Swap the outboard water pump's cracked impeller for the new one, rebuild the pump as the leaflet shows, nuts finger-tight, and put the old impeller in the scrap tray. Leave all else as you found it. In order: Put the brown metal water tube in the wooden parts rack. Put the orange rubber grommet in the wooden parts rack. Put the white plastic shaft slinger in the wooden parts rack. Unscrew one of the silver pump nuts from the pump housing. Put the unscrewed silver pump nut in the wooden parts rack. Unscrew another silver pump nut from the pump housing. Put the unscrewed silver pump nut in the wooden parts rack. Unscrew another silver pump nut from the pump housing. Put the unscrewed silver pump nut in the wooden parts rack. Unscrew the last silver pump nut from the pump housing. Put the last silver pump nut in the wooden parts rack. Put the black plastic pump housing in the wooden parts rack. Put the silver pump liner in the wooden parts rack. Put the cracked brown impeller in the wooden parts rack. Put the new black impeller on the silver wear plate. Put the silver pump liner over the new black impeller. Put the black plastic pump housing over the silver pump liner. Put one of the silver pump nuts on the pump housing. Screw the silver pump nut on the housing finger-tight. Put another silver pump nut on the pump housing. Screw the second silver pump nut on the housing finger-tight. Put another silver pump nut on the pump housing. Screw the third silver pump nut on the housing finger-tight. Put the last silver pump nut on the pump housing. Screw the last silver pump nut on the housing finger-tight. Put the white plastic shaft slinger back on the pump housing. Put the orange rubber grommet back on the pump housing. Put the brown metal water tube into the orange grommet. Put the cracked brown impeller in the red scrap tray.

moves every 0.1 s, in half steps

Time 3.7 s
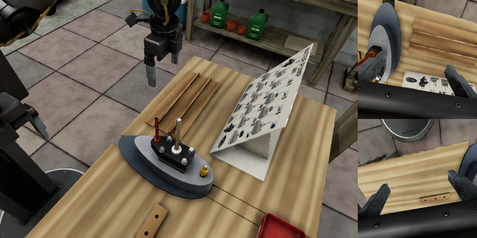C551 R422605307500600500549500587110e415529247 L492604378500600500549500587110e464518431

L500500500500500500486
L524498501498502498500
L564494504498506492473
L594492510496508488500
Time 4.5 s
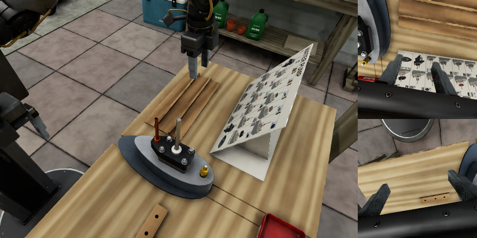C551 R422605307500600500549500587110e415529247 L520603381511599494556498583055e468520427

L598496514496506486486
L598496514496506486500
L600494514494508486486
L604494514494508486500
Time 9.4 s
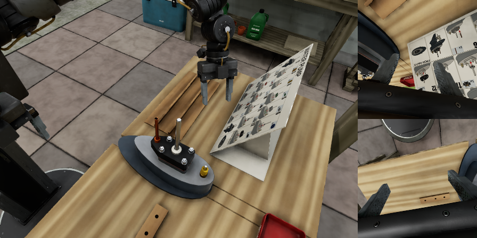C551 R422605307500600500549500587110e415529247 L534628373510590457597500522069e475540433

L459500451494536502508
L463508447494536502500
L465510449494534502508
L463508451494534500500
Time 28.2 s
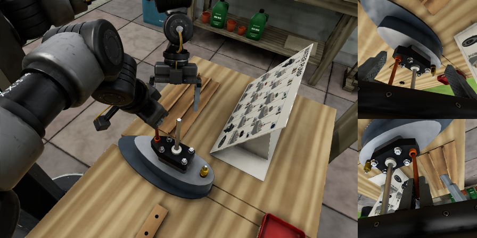C551 R490613342530590532426500568008e453543261 L501621358500590457600500501110e479559446

R502480500
R504480501
R502486500
R500494500
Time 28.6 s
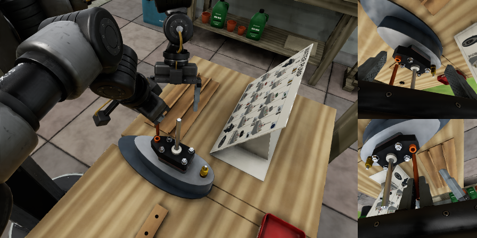C551 R491610342530590532426500568008e453541262 L501621358500590457600500501110e479559446

hold
hold
R493500483e498492484
R485500467
R476500448
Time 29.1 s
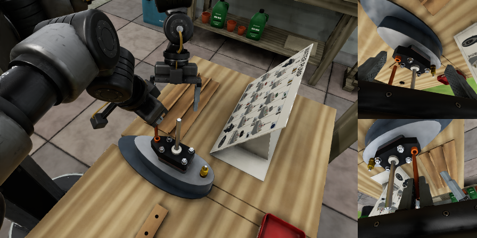C551 R489610339530590532426500568008e452540258 L501621359500590456600500501110e479559446

R469502437
R467502426
R465504424
R467508422e482500422
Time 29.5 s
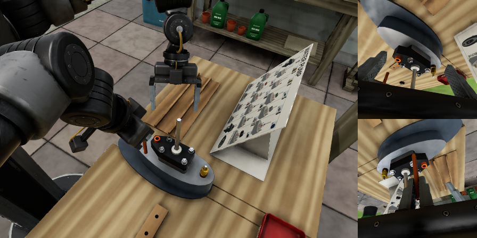C551 R483610325530590533426500568008e450541244 L501621358500590456600500501110e479559446

R472512419
R480520420
R488530419
R494536420
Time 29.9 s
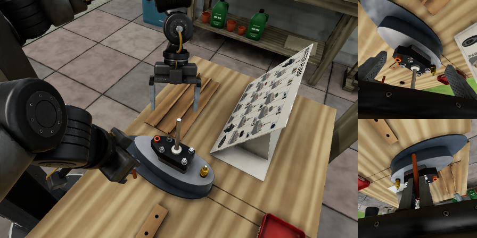C551 R478614309530590532426500567008e446544228 L501621358500590456600500501110e479559446

R500536421
R502536421
R502538419e466530432
R504542420
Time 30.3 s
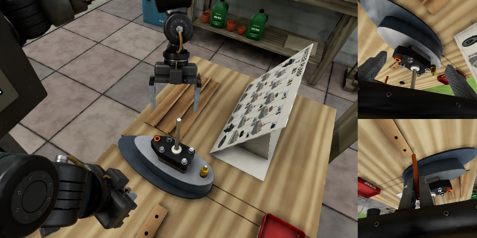C551 R478622293530590532426500567008e440551213 L501621358500590456600500501110e479559446

R506544422
R503546428
R500548433
R498556449
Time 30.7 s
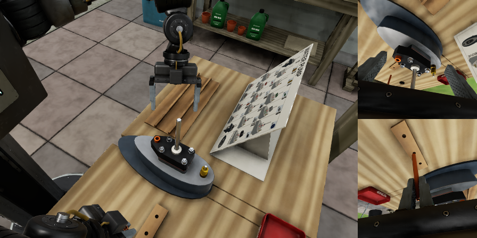C551 R479631278530590533426500567008e432559201 L501621358500590457600500501110e479559446

R500560464
R500554484
R499544496e500524498
R498526500
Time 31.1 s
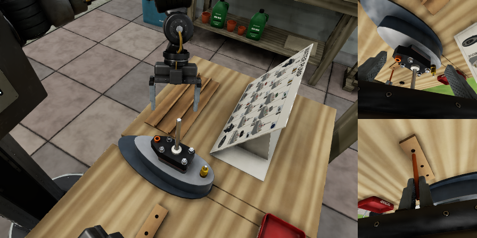C551 R478642273529590532426500567008e430567198 L501621358500590457600500501110e479559446

hold
hold
hold
hold
R500502502
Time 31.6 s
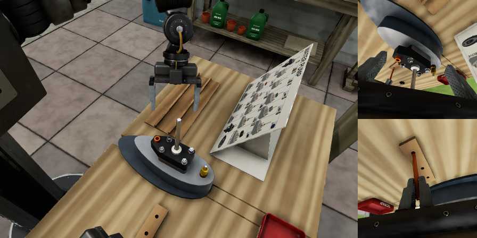C551 R478643274530590532426500568008e430567198 L501621358500590457600500501110e479558446

R502508502
R502512502
R504510501
R502506500
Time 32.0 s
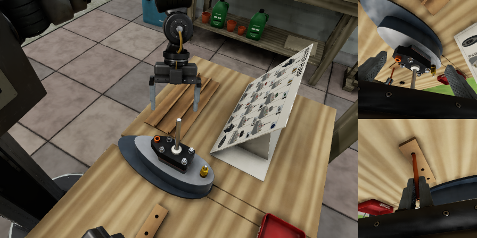C551 R479645274530590532426500568008e431569199 L501621358500590457600500501110e479558446

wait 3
R500502500
R500504500
R500506500
R500508500
R500510500
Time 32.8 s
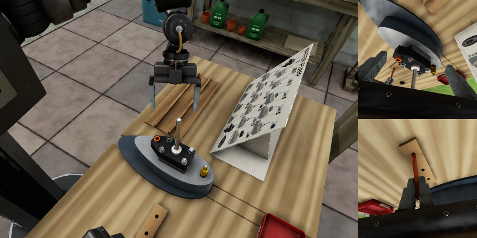C551 R479646274530590532426500568008e431569199 L500621358501590456600500501110e479558446

R500512500
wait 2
R500508500
R500504500
R500500500
R500498500
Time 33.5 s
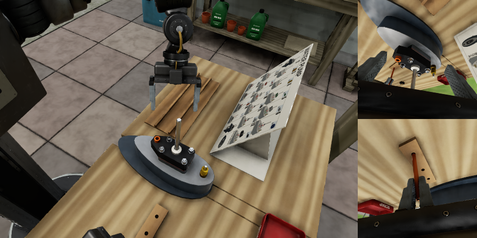C551 R479646274530590532426500568008e430569198 L501621358500590457600500501110e479558446

R498498498
hold
R496500497
R498502500
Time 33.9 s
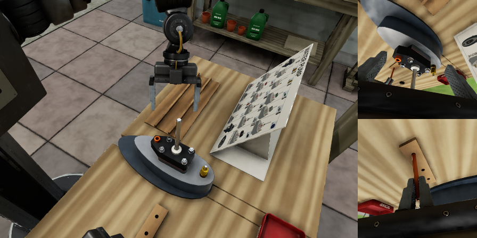C551 R479645274530590532426500567008e430569198 L501621358500590457600500501110e479558446

R498504500
R500504500
R500506500
hold
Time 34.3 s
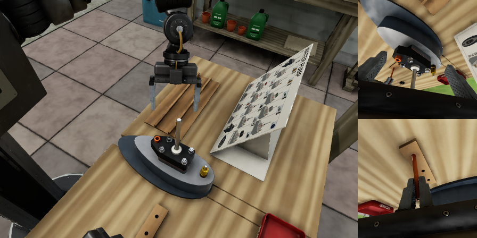C551 R478646274530590532426500568008e430570198 L501621358500590457600500501110e479558446

R500502500
hold
R500500500
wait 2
R500502500
R500504500
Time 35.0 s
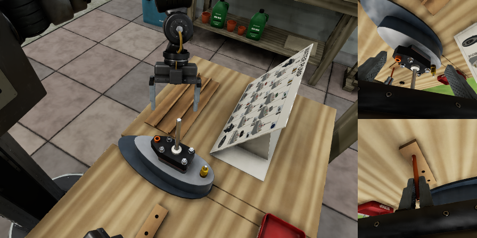C551 R479647274530590532426500568008e430570198 L501621358500590457600500501110e479558446

R500506500
R502506500
R502506500
R500506500
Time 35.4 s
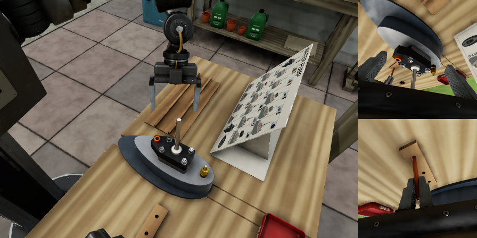C551 R479648273529590532426500567008e430571198 L501621358500590457600500501110e479558446

R500504500
hold
hold
R500502500500500500528
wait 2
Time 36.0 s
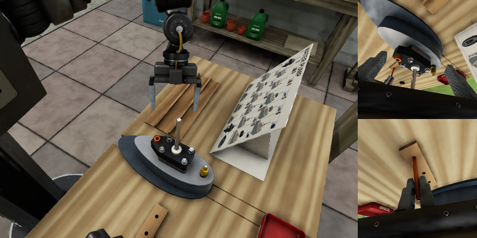C551 R479648273529590532426500568018e430571198 L501621358500590457600500501110e479558446

hold
hold
hold
hold
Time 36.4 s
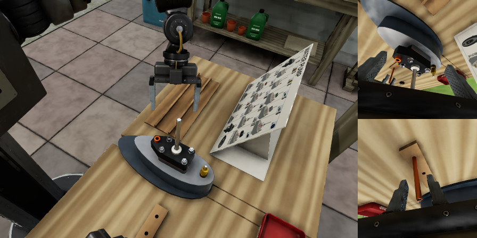C551 R479649274530590532426500568036e430571198 L501621358500590457600500501110e479558446

hold
R493484495
R485468490
R480446487
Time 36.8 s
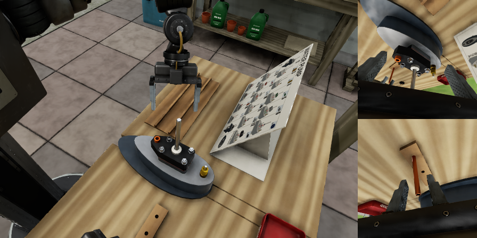C551 R477644272530590532426500568036e429569197 L501621358500590457600500501110e479558446

R477434492
R478426509500502500500e496438499
R482428526500504502500
R486436549497508504500
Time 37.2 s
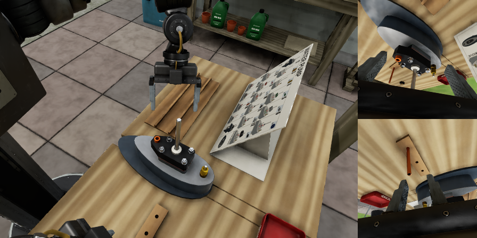C551 R473630275530590532428500569036e428558197 L501621358500590457600500501110e479558446

R494448566497512504503
R502466577497516504500
R510482582497516506497
R516494583497516506500
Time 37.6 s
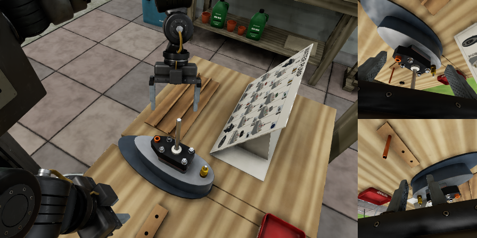C551 R474624291530592527436499576033e439550211 L501621358500590457600500501110e479558446

R519498584497516504496e551478603
R519498586495516503500
R519498588495516503500
R519494586497516504500
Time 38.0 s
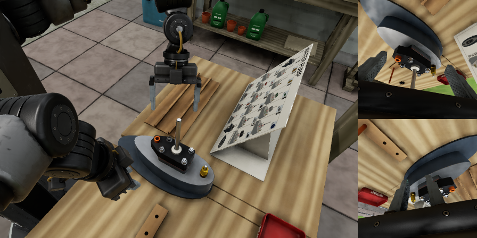C551 R478624308530593520445500583031e449546233 L501621358500590457600500501110e479558446

R520494584497516504500
R520494580497516504500
R520498582497516504496
R520502582497516504500e509494602
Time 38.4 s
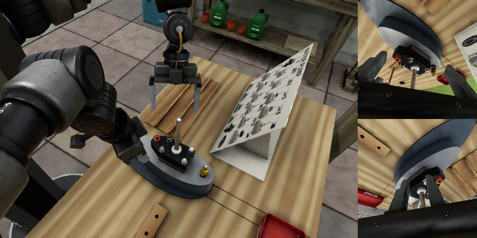C551 R482623325529594515455500589031e453544253 L501621358500590457600500501110e479558446

R520506580497516504500
R524516570498512502500
R527526559500508500500
R528532541
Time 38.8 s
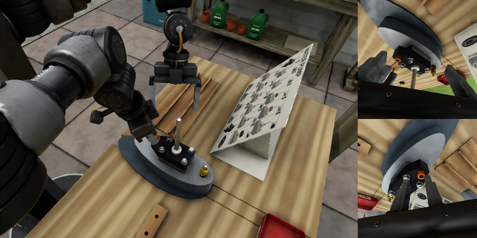C551 R488627339528595512462500592027e454546272 L501621359500590457600500501110e479558446

R524530528
R514518512
hold
R500500500
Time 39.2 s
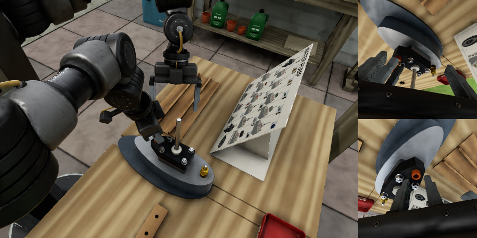C551 R490630341529595512462500592027e454549276 L501621358500590457600500501110e479558446

hold
hold
R500504500
R500510500
R500514498
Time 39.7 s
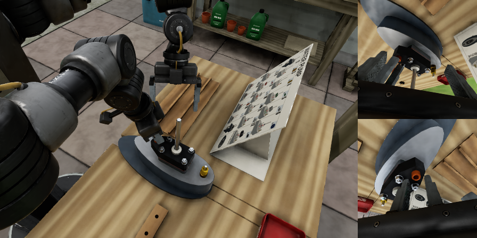C551 R490631341529595512462500592027e454550276 L501621358500590457600500501110e479558446

R501512496
R499512496
R498512498
R498510500
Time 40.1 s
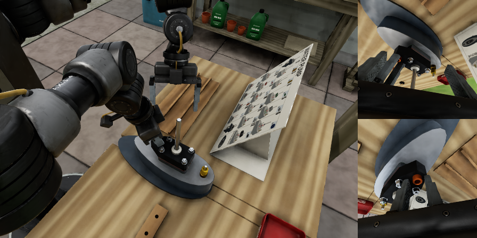C551 R490633341529595512462500592027e455552276 L501621358500590457600500501110e479558446

hold
hold
R498500500500500502473
hold
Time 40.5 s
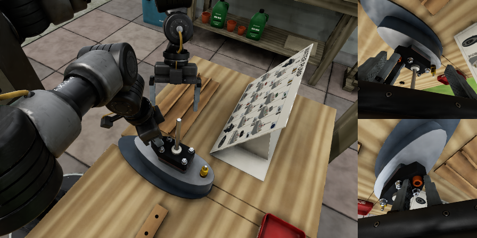C551 R490634341528595512462500592018e455552276 L501621358500590457600500501110e479558446

R500500500500500500500
hold
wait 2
R500496500
R500492500
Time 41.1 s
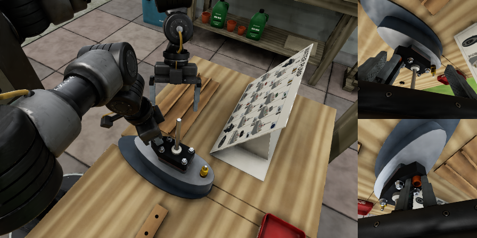C551 R490634341528595512462500592016e455552276 L501621358500590457600500501110e479558446

R500490500
R500492500
R500492500
R500490500
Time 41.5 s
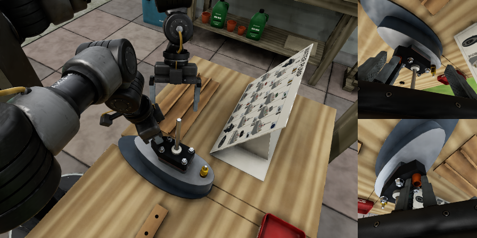C551 R490632341529595512462500592016e455551276 L501621358500590457600500501110e479558446

R500490500
R500490500
R500488498
R500482498
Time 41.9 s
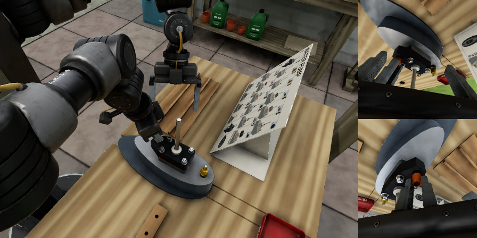C551 R490630341529595512462500592016e454550276 L501621358500590456600500501110e479558446

R498480498
R498482500e496482501
hold
hold
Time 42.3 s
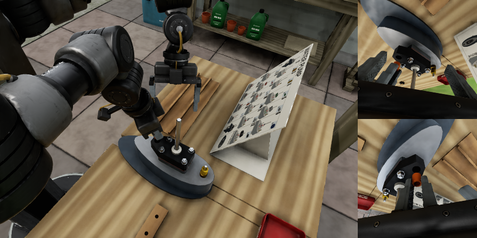C551 R490627341529595512462500592016e454547276 L501621358500590457600500501110e479558446

hold
R490500484
R481498469
R471496453
